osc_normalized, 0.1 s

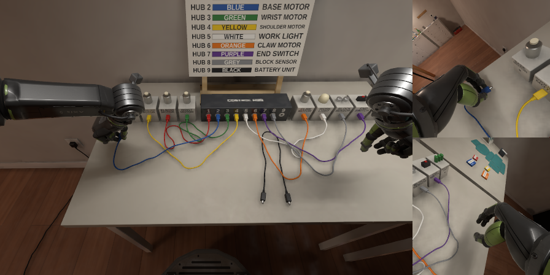R 383 -430 144, 3 0 -100, -1 -100 0, 22, tips 15 28 124, 24 66 125, 6 65 125, -10 40 66, -22 39 60. L 485 278 65, 13 -1 -99, -10 -99 0, 5, tips 14 -35 124, 23 -57 126, 4 -55 125, -10 -42 56, -22 -42 51. Base. Head 0 52. Camera 97 -1 553, 62 0 -79, 0 -100 0

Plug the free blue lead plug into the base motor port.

[0.000, 0.000, 0.000, 0.000, 0.000, 0.000, 0.54, 0.000, 0.000, 0.000, 0.000, 0.000, 0.000, 0.000, 0.000, 0.000, 0.000, 0.000, 0.000, 0.000, 0.000, 0.000, 0.067, 0.002, -0.024, 0.002, 0.027, 0.052, 1.00, 0.000, 0.000, 0.000, 0.000, 0.000, 0.000, 0.000, 0.000, 0.000, 0.000, 0.000, 0.000, 0.000, 0.000, 0.000, 0.000, 0.000, 0.000, 0.000, 0.000]
